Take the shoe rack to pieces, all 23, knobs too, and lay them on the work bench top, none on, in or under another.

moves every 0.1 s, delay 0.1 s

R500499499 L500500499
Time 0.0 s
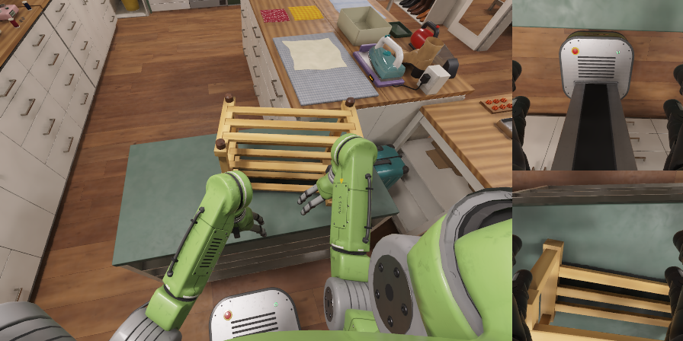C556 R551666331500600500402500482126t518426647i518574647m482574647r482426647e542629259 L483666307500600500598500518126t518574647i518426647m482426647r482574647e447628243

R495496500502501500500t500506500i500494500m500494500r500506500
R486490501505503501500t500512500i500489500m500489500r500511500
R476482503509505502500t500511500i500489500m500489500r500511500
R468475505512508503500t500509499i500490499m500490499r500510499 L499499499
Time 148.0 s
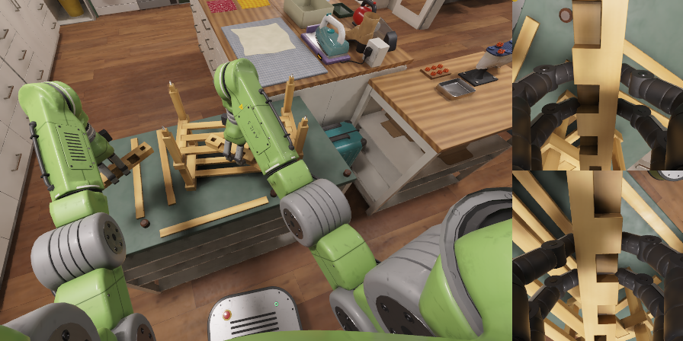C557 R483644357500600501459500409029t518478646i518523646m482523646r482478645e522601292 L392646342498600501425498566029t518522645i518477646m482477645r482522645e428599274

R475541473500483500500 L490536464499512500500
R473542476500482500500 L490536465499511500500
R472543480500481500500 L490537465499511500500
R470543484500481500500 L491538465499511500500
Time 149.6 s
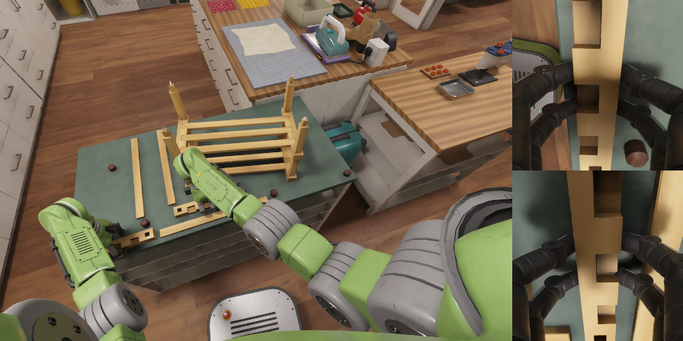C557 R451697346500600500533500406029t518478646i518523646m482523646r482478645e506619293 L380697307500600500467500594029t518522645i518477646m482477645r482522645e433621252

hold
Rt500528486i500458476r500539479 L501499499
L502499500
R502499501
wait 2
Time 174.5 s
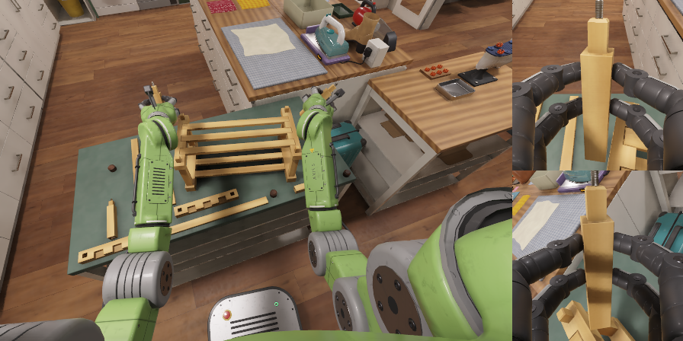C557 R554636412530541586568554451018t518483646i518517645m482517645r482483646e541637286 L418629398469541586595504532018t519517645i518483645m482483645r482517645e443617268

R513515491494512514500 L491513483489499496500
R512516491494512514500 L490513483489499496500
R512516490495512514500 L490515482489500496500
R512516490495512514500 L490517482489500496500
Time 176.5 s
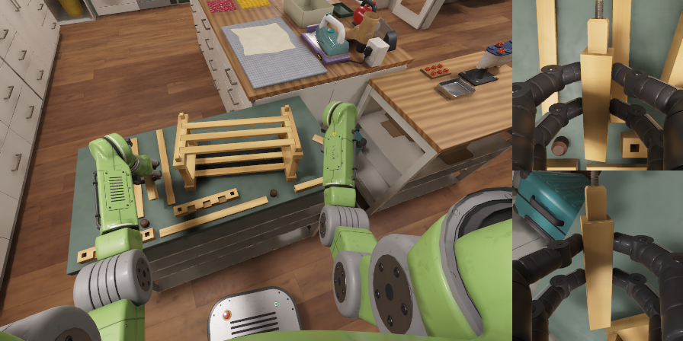C557 R573675393524593528443537427018t518483646i518517645m482517645r482483646e548632300 L402674358490595529595500532018t519517645i518483645m482483645r482517645e435613267

R504514493495515510500 L497520482489500496500
R503515493495515510500 L498520482489500496500
R503513494494515509500 L499520484490500497500
R502512495494515509500 L500519486490500497500
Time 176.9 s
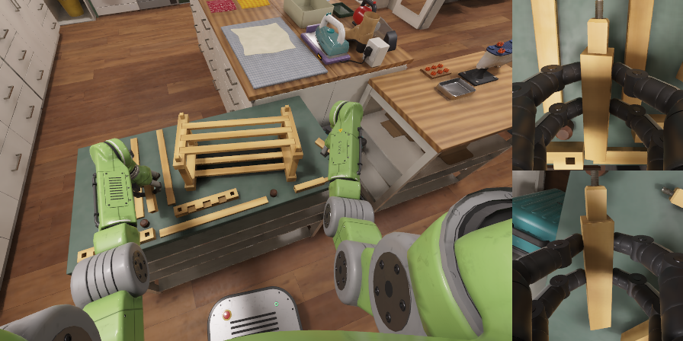C557 R574682390516597516424522439018t518483646i518517645m482517645r482483646e551629304 L401683350496599513595500533018t519517645i518483645m482483645r482517645e433613270

R502511496494516509500 L500517490489500496500
R502512496494516509500 L500517493490499497500
R501511497494515509500 L500518496494500498500
R501511497494514508500 L500518498
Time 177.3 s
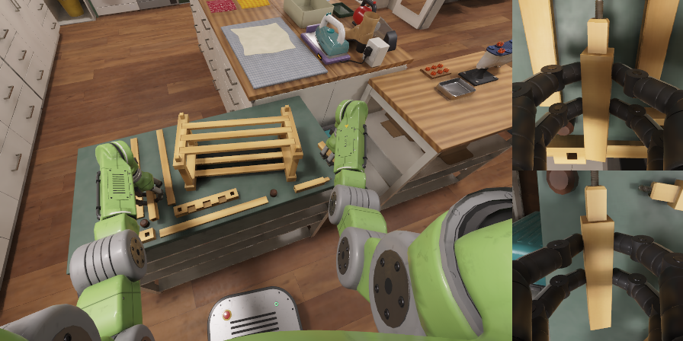C557 R574688388504600503408504460018t518483646i518517645m482517645r482483646e554625310 L401692347500600500595500533018t519517645i518483645m482483645r482517645e430613276

R501516498496510505500e505492509 L500514498500500500500e499511502
R500521498498505503500e503497507 L500509498e500508500
R500518498500502501500e502499504 L500506498e500505501
R500510499e501500502 L500503499
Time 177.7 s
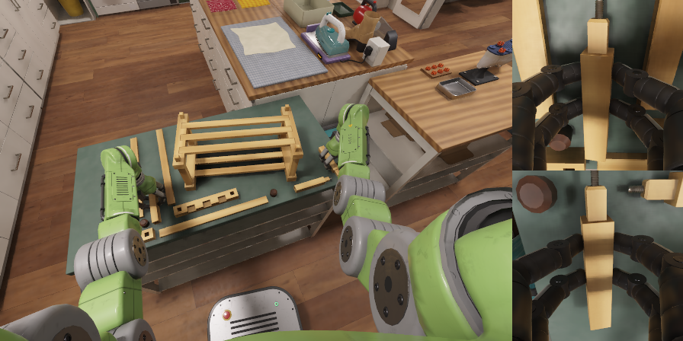C557 R574695388500600500406500467018t518483646i518517645m482517645r482483646e556623313 L401695347500600500594500533018t519517645i518483645m482483645r482517645e430615277

R500504499e500500502 Le500500502
L500501499
R500500499500500500500
hold
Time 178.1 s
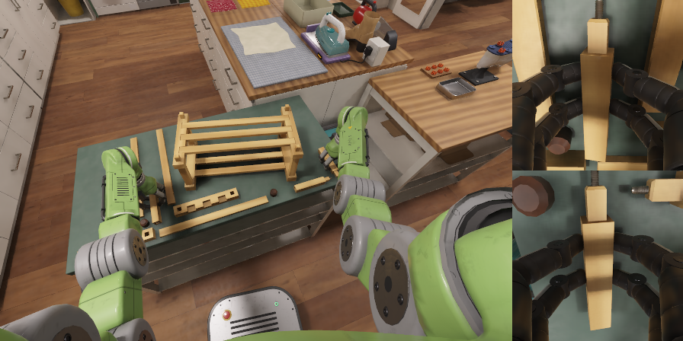C557 R574695388500600500406500467018t518483646i518517645m482517645r482483646e556623314 L401696347500600500594500533018t519517645i518483645m482483645r482517645e430616277

hold
R499501498t500517492i500477490m500476490r500525488 Lt500483492i500523490m500524490r500476489
Rt500506498i500492498m500491498r500509497 Lt500494498i500508498m500508498r500491497
Rt500499500i500501500m500501500r500499500 Lt500501500i500499500m500499500r500501500
R500501499t500499500 Lt500501500r500501500
Rt500499500i500502500m500502500r500499500 Lt500501500i500499500m500499500r500501500
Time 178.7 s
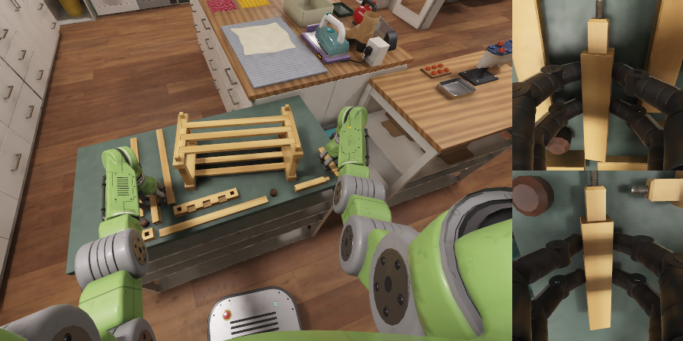C557 R574696388500600500406500467021t518481646i518518646m482518646r482481646e556623314 L401696347500600500594500533022t519519646i518481646m482481646r482519646e430616277

Rt500498500i500502500m500502500r500499500 Lt500502500i500498500m500498500r500501500
Rt500495500i500505500m500505500r500495500 Lt500505500i500495500m500495500r500504500
Rt500495500i500505500m500506500r500495500 Lt500505500i500495500m500494500r500505500
Li500496501
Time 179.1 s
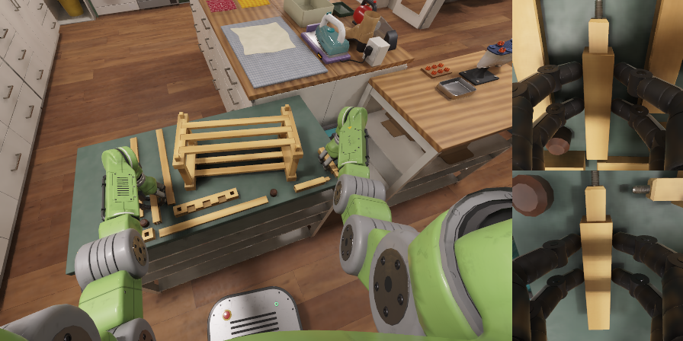C557 R574696388500600500406500467029t518477646i518522646m482522646r482478646e556623313 L401696347500600500594500533029t519523646i518478646m482478646r482522646e430616277

Ri500503501 Lt500502501m500497501
Rt500499501m500501501r500498501 Li500498501r500502501
hold
Rt500499500r500499500
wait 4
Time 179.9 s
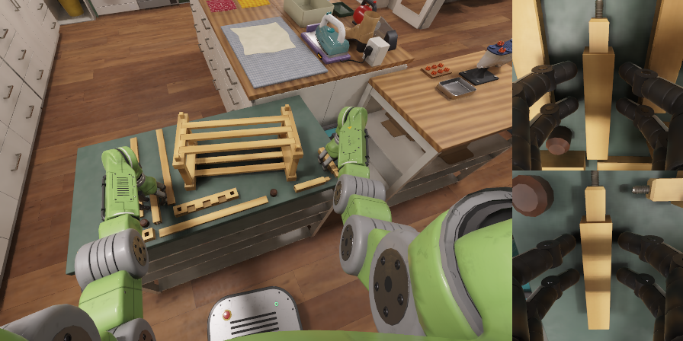C557 R574696388500600500406500467036t518474646i518526647m482526647r482474646e556623313 L401696347500600500594500533035t519526647i518474647m482474647r482526647e430616277

hold
R499498498
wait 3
R500496499e501491502 L499489499e500491501
R500494499 L499477499500499500500
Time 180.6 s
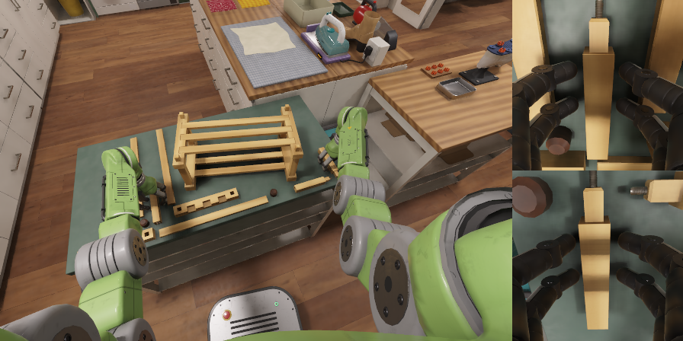C557 R574696388500600500406500467036t518474646i518526647m482526647r482474646e556622313 L401696347500600500594500533035t519526647i518474647m482474647r482526647e430615277

R500490499 L497469499500495501500
R500489497 L494467496500490501500
R500482499 L488466496500485502500
R499480498 L484470495499483502500
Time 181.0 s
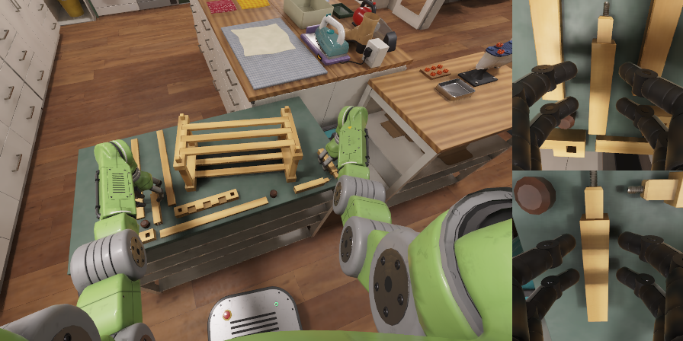C557 R574693388500600500406500467036t518474646i518526647m482526647r482474646e556623313 L399684346499600501591501542035t519526647i518474647m482474647r482526647e430612275

R496483493 L481472496499483502500
R493487488500501501500 L480472496499482501500
R491490483500501502500 L481474495499482501500
R490491481501501502500 L482474494500482502500
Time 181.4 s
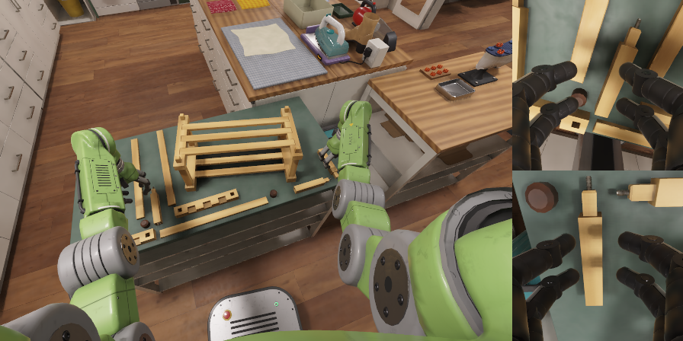C557 R572687385499600501405499468036t518474646i518526647m482526647r482474646e555625308 L391672345496600499576503565035t519526647i518474647m482474647r482526647e427607276

R490492480501501502500 L482475494500483502500
R490492480500502502500 L483476495500483502500
R490492482500502502500 L483477495499482502500
R490492483500501503500 L483477496499482502500
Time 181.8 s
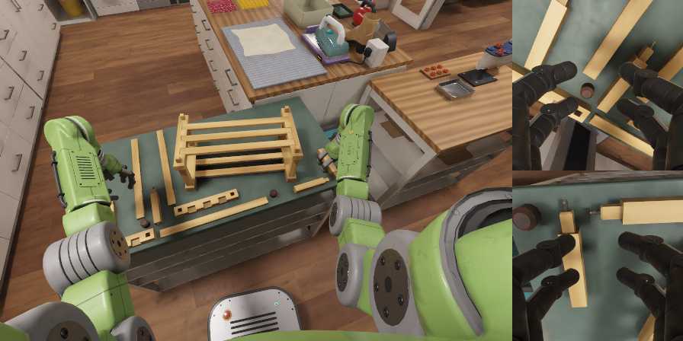C557 R568683377497600502405497470036t518474646i518526647m482526647r482474646e552629300 L383662343494600498557505582035t519526647i518474647m482474647r482526647e424603277

R491492485500501503500 L483476496499483502500
R493493486500501502500 L484477495500483503500
R494495488500501501500 L486478495500485503500
R495496490 L488481496500488502500
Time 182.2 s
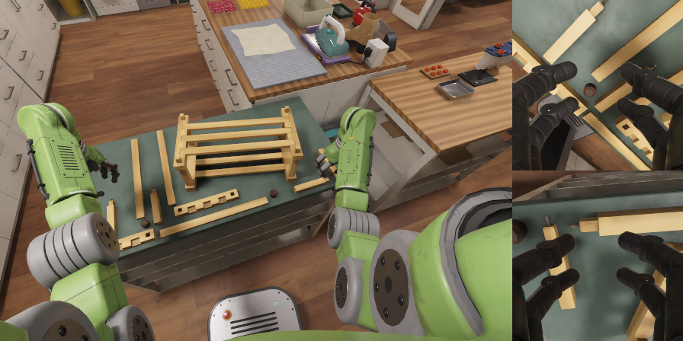C557 R564680370493600503404495472036t518474646i518526647m482526647r482474646e551631294 L376652341491600495532507595035t519526647i518474647m482474647r482526647e421599278

L493488497
L498496498500498500500
hold
hold
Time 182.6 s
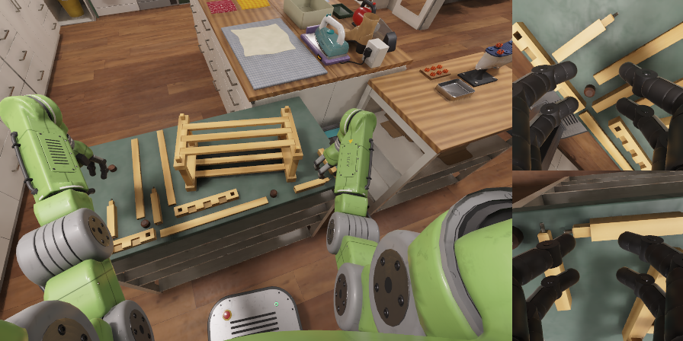C557 R563680370493600503404494472036t518474646i518526647m482526647r482474646e551631293 L374649341491599495526507596035t519526647i518474647m482474647r482526647e420597279

hold
hold
hold
L501500498
hold
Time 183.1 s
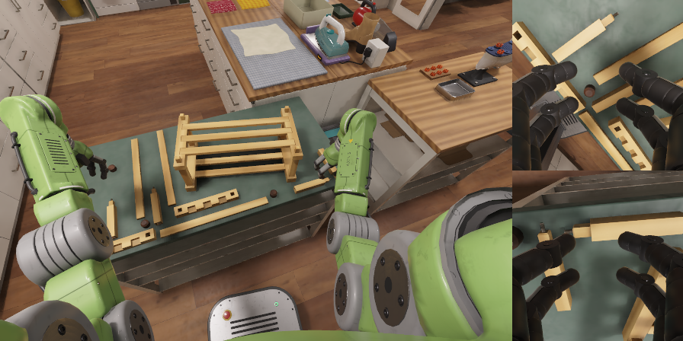C557 R563680369493600503404494472036t518474646i518526647m482526647r482474646e551631293 L374649340491599495526507596035t519526647i518474647m482474647r482526647e420597279

hold
hold
B502499497
B506497488
B513493474
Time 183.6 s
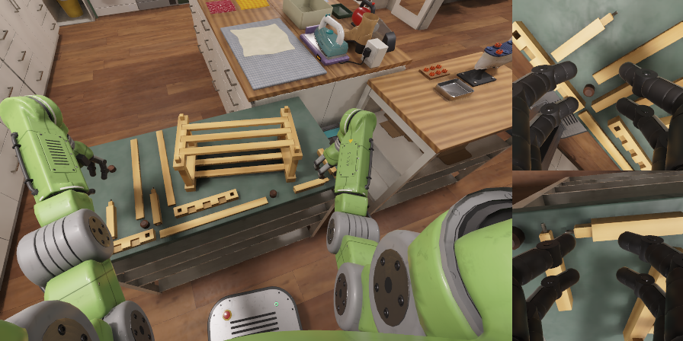C556 R564679370494600503404495472036t518474646i518526647m482526647r482474646e551631294 L374649341491599495526507596035t519526647i518474647m482474647r482526647e420598279

B520490460
R503502502500500501500 B526486449
B531483439
B535481431
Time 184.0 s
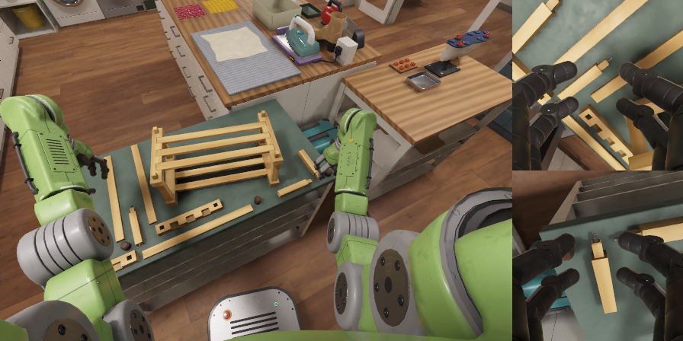C556 R564680370493600503404494472036t518474646i518526647m482526647r482474646e552631294 L374649341491599495526507596035t519526647i518474647m482474647r482526647e421598280

R501500499 B537480426
B538478424
B537478425
L502498498 B536480428
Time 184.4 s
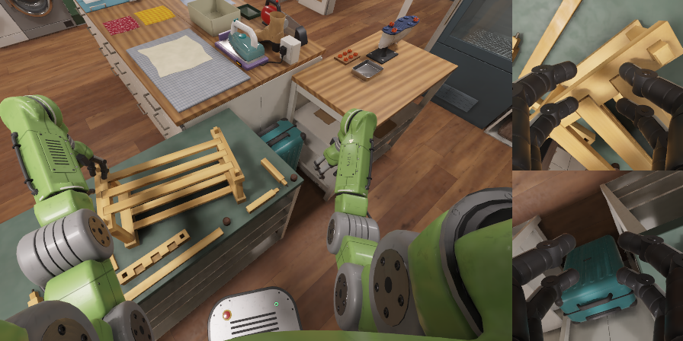C557 R564680369493600503404494472036t518474646i518526647m482526647r482474646e552631293 L374649340491599495526508596035t519526647i518474647m482474647r482526647e421597278

B533482433
B529484442
L500499497500500500500 B524487452
B518491464
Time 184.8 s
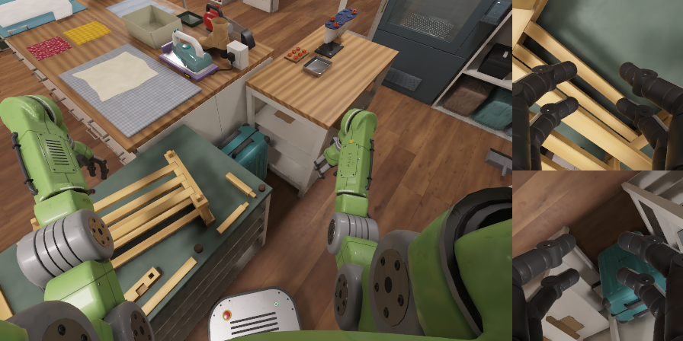C557 R563680369492600503404494472036t518474646i518526647m482526647r482474646e551631291 L374649340491599494526508596035t519526647i518474647m482474647r482526647e420597277

B511494478
B504498491
hold
hold
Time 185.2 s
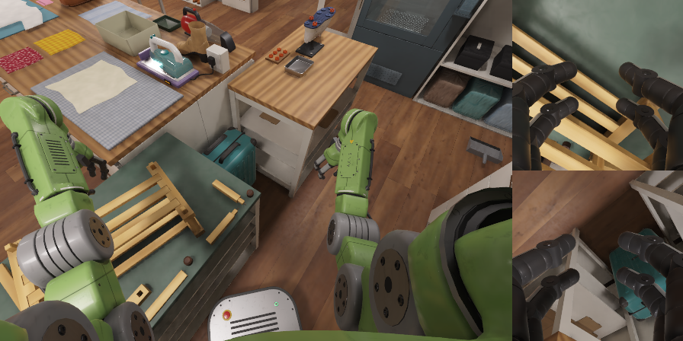C557 R563680369492600503404494472036t518474646i518526647m482526647r482474646e550631292 L374649340491599494526508596035t519526647i518474647m482474647r482526647e420597278

hold
hold
hold
hold
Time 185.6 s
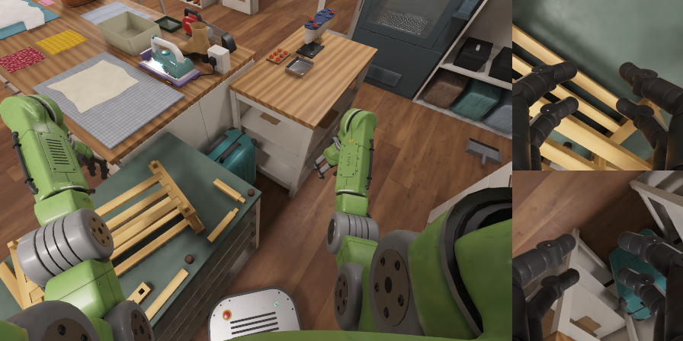C557 R563680370493600503404494472036t518474646i518526647m482526647r482474646e551631293 L374649341491599494526508596035t519526647i518474647m482474647r482526647e421597279

hold
hold
hold
L500499498500499500500
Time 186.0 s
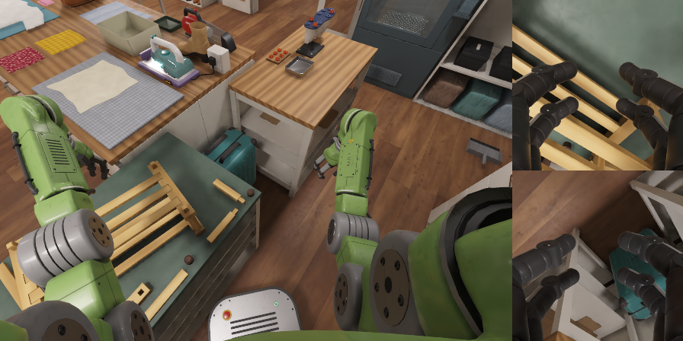C557 R563680369493600503404494472036t518474646i518526647m482526647r482474646e551631293 L374649340491599494526508596035t519526647i518474647m482474647r482526647e421597279

L502499495500495500500t500506500i500494500m500495500r500505500
L503498492501490500500m500494500r500506500
L504497489502485499500
L505497486502482499500
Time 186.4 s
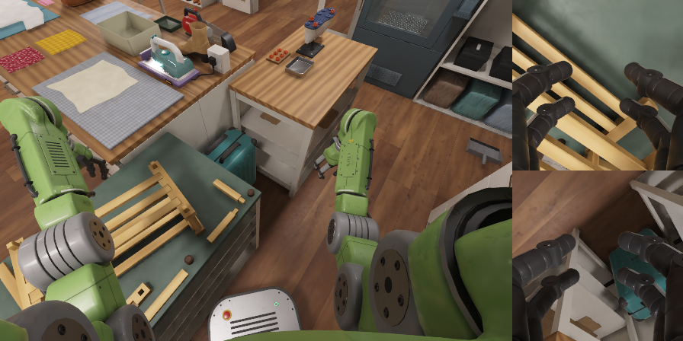C557 R563680369493600503404494472036t518474646i518526647m482526647r482474646e551631293 L375648337492600495509506599047t519531647i518469647m482469647r482532647e421598276

L505499485502481499500
L504499485502481499500
Re500499501 L505500485502481499500e502511492
L506500485501481498500e503511491
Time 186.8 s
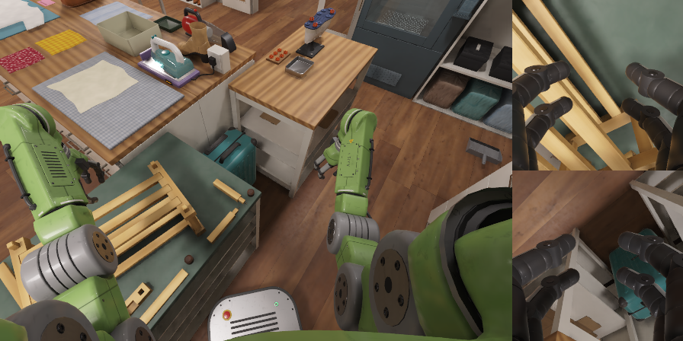C557 R563679370493600503404494472036t518474646i518526647m482526647r482474646e551631293 L377648331495600496481503598047t519532647i518468647m482468647r482532647e423601272

Re500499501 L506501484501481498500e503510491
Re500498501 L506500484502481498500e504512490
L507501482502481499500
L507501482501481499500
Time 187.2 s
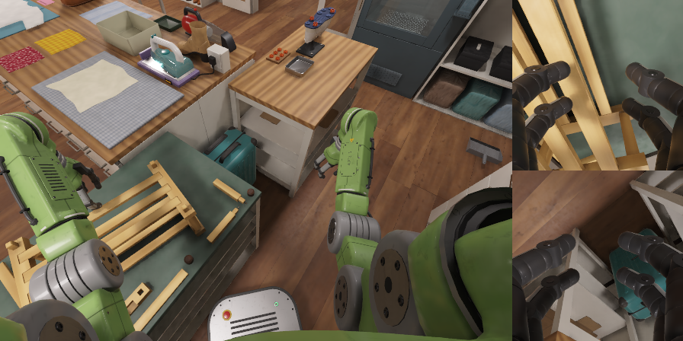C557 R563679369493600503404494472036t518474646i518526647m482526647r482474646e551630293 L380647325497600498458500591047t519532647i518468647m482468647r482532647e425606266

L507502483501482498500
L506505486501483498500
L504509491501488499500
L502511496500493499500
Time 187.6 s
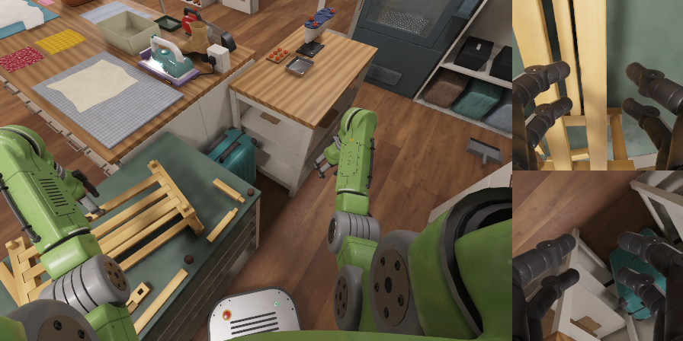C557 R563679370493600503404494472036t518474646i518526647m482526647r482474646e551630293 L382650320499600500437500578047t519532647i518468647m482468647r482532647e428610262

hold
L500502499500500500500
L500500499
hold
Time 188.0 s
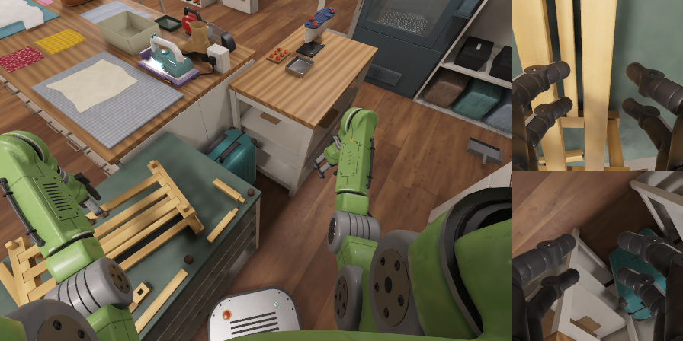C557 R563679370493600503404494472036t518474646i518526647m482526647r482474646e551630293 L382652320500600500436500577047t519532647i518468647m482468647r482532647e428611261

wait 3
L500499500
hold
hold
L500500499
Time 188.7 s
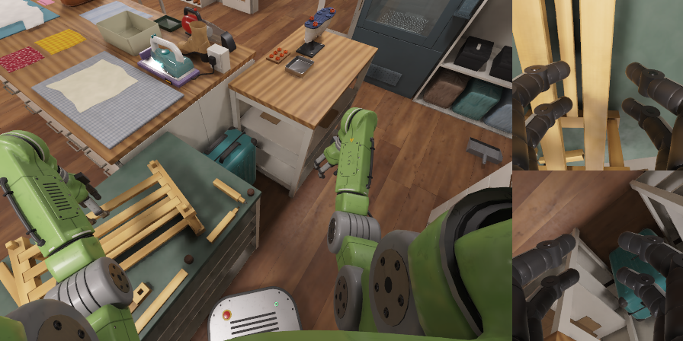C557 R563679370493600503404494472036t518474646i518526647m482526647r482474646e551630293 L382652320500600500436500577047t519532647i518468647m482468647r482532647e428611262

hold
L500502498t500494500i500506500m500506500r500494500
L500505496t500488500i500512500m500512500r500488500
L500509496t500487500i500512500m500513500r500487500
L500510497i500509500
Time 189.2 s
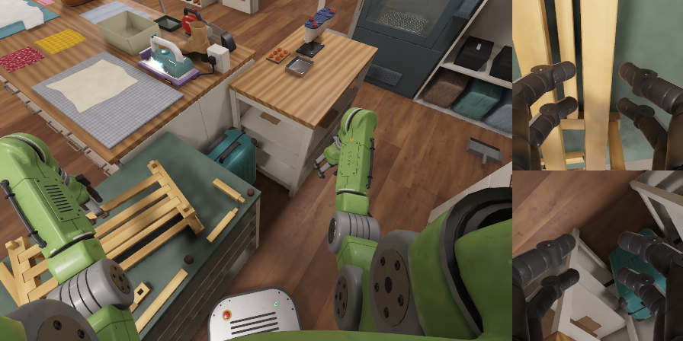C557 R563679370493600503404494472036t518474646i518526647m482526647r482474646e551630293 L382654319500600500436500577025t519520647i518479647m482479647r482521647e428613261

L500508499t500491497i500513496m500513496r500487496
hold
Lt500491496i500512495m500512495r500489495
Lt500490496i500513495m500513495r500488495
L500502499i500514495m500514495r500487495
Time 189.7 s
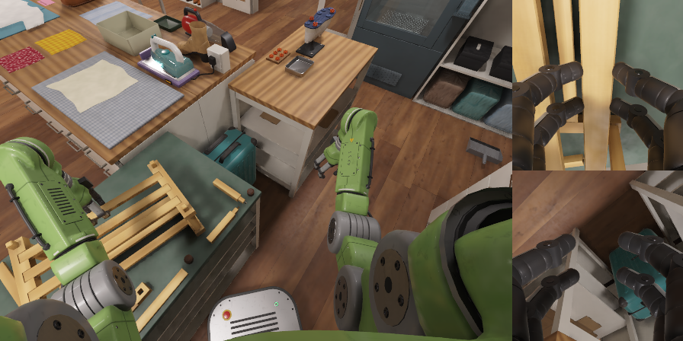C557 R563679370493600503404494472036t518474646i518526647m482526647r482474646e551630293 L382655319500600500436500577023t519519646i518480646m482480646r482519646e428614261

Lt500489496i500516494m500516494r500486495
Lt500488496i500517494m500517494r500485495
Lt500487495i500518493m500518493r500483494
Lt500486495i500520493m500520493r500482494
Lt500485494i500521492m500521492r500481493
Li500522491m500522491r500480492
Lt500484493i500523490m500523490r500478491
Lt500483493i500525490m500524490r500477491
Lt500482493i500526489m500526489r500476490
L500498498t500481492i500527488m500527488r500475489
L500494498i500528488m500528488r500474489
L500488499t500480491i500529487m500529487r500473488
L501483499t500479491i500530486m500530486r500471487
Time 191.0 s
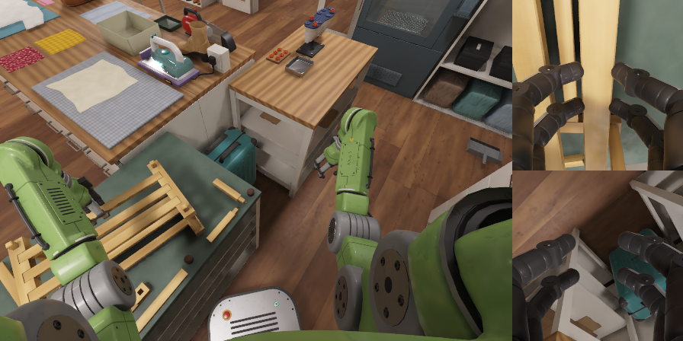C557 R563679370493600503404494472036t518474646i518526647m482526647r482474646e551630293 L382654319500600500436500577022t519518646i518481646m482481646r482519646e428612261

L501484499t500478490i500531485m500531485r500470486
Lt500477489i500532484m500532484r500469485
L500497499t500476489i500533483m500533483r500468484
Lt499475488i500534482m500534482r500467483
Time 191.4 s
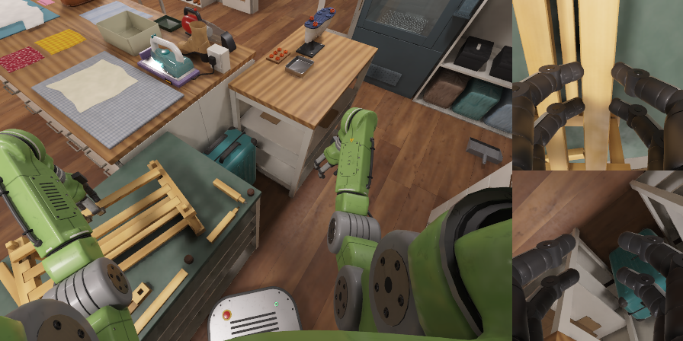C557 R563679370493600503404494472036t518474646i518526647m482526647r482474646e551630293 L382649319500600500436500577022t519518646i518481646m482481646r482519646e428610261

Li500535482m500535482r500466483
L497493501501499500500t500474487i500536480m500536480r500465481
L493483504503499500500t500473487i500537480m500537480r500464481
L486472510504498501500t500472486i500538479m500538479r500463480
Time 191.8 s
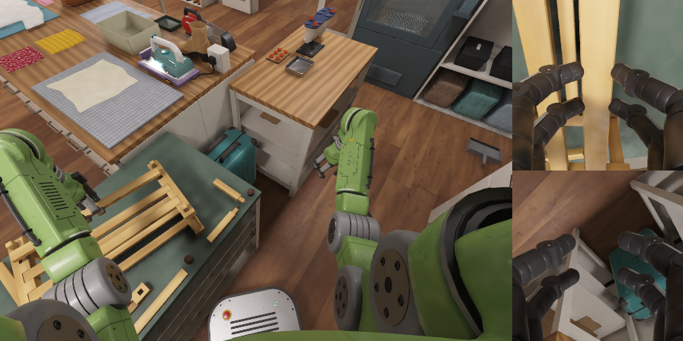C557 R563679370493600503404494472036t518474646i518526647m482526647r482474646e551630293 L381648320500600501435499576021t519518646i518481646m482481646r482518646e427608262

L479466517505497502500i500539478m500539478r500462479
L472473524506495503500t500471485i500540477m500540477r500462478
L469491530505494505500t500470484i500541476m500541476r500461477
L471511531503494506500
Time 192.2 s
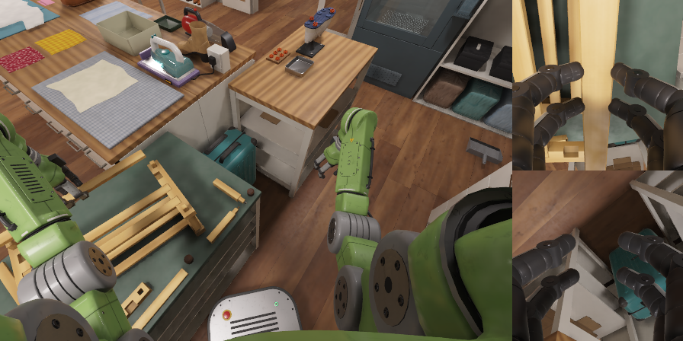C557 R563679370493600503404494472036t518474646i518526647m482526647r482474646e551630293 L371637329497600508431492572021t519518646i518481646m482481646r482518646e418604271

L476527529501495506500
L481539524500495505500
L486545519499496504500
L490548514499496502500
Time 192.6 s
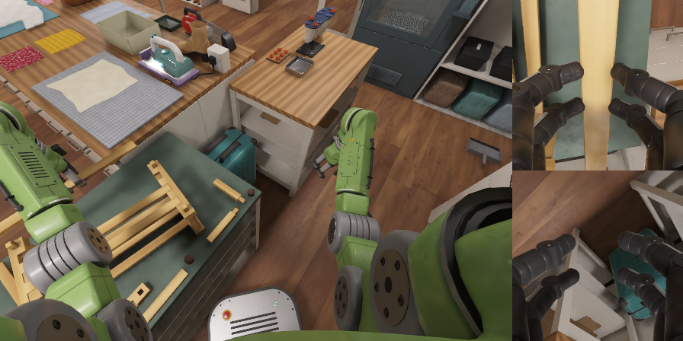C557 R563679369493600503404494472036t518474646i518526647m482526647r482474646e551630293 L361649340490599506427488567021t519518646i518481646m482481646r482518646e414611279

L494549511499496501500
L497551507499496499500
L499552504499497498500
L501553500499497496500
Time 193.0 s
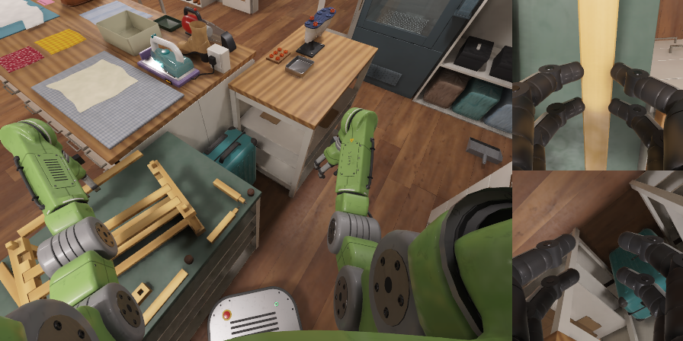C557 R563679369493600503404494472036t518474646i518526647m482526647r482474646e551630293 L358671345491600502423491563021t519518646i518481646m482481646r482518646e411617283

L504552497499496493500
L504547496499497493500e491500506
L503538497500498496500
L502528498
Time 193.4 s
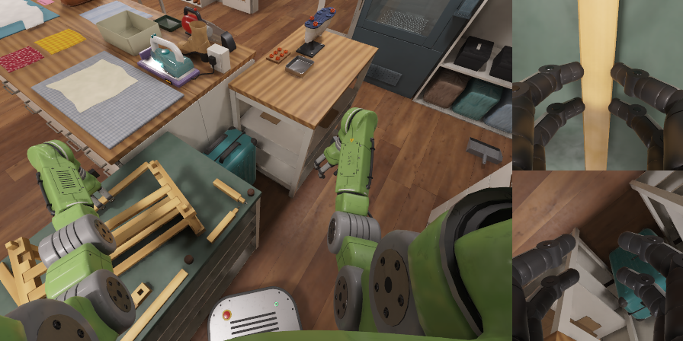C557 R564679369493600503404494472036t518474646i518526647m482526647r482474646e551630293 L359693344500600499420500560021t519518646i518481646m482481646r482518646e408618286

L502517498
L501508498
hold
hold
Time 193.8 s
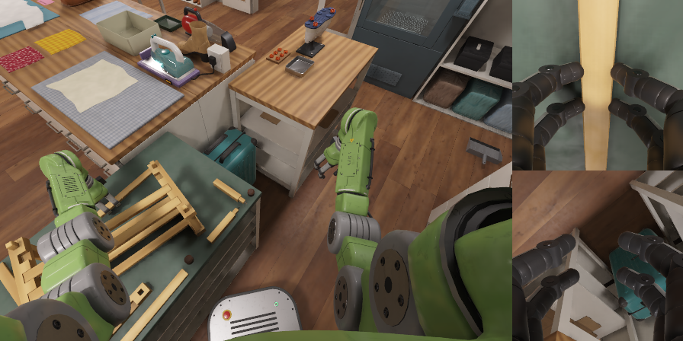C557 R563679369493600503404494472036t518474646i518526647m482526647r482474646e551630293 L359698344500600500420500559021t519518646i518481646m482481646r482518646e407619286

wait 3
Lt500484493i500523490m500523490r500478491
L501500499t499500500i500501500m500501500r500499500
Lt500501500i500499500m500499500r500501500
Lt500501500i500499500m500499500r500501500
Lt500501500i500499500m500499500r500501500
Lt500502500i500498500m500498500r500502500
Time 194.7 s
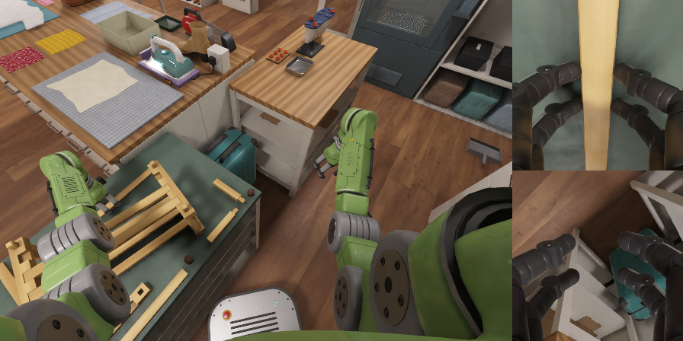C557 R563679369493600503404494472036t518474646i518526647m482526647r482474646e551630293 L359698345500600500420500560027t518521646i518478646m482478646r482521646e407619286

Lt500505500i500495500m500495500r500505500
Lt500505500i500494500m500494500r500507500
Li500494500m500494500r500507500
Li500496501m500495501
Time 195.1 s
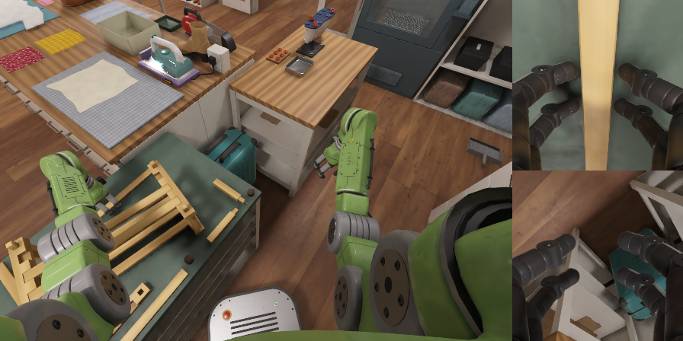C557 R563679369493600503404494472036t518474646i518526647m482526647r482474646e551630293 L359698344500600500420500560037t518526646i518473646m482474646r482526646e407619286

Li500497501r500504501
Lr500501501
Lr500499501
Lr500498500
Lm500499501r500497500
L501494498i500500501m500500501
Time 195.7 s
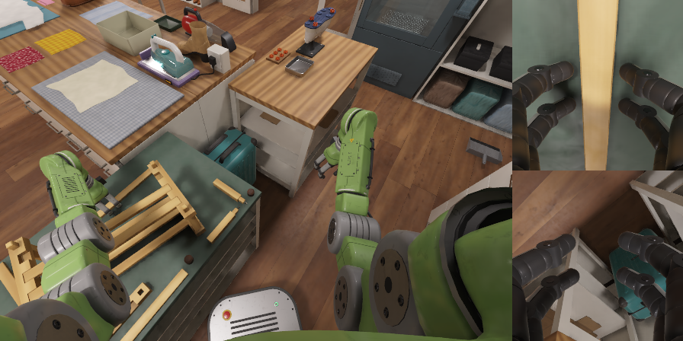C557 R563679369493600503404494472036t518474646i518526647m482526647r482474646e551630293 L359698345500600500420500560039t518526646i518471647m482471647r482528647e407619286

L501483498i500501500
L506469500501502500500i500502500m500502500
L516459502502505500500i500503499m500502499
L527457502503507500500m500502499
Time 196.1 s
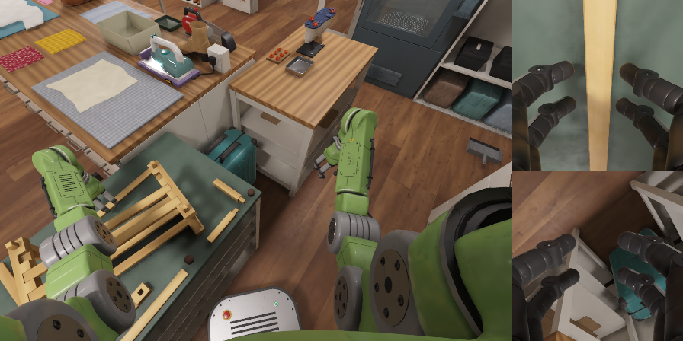C557 R564679369493600503404494472036t518474646i518526647m482526647r482474646e551630293 L362687345500600502422499562038t518526646i518472647m482472647r482526647e411619283

L534458502503508500500
L538460502503508500500
L540460502503508500500
L540461502504508500500
